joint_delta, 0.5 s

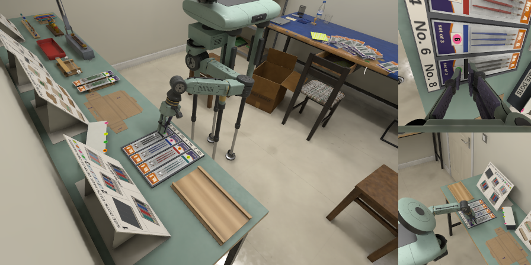R joints -99 89 78 121 -87 -80 66, 637 255 35, 38 0 -93, 93 1 38, 15. Torso joints 621. Base. Camera 1064 1004 851, -48 -53 -70, -78 62 6

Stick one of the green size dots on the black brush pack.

R492484511509523517500500 B500500500
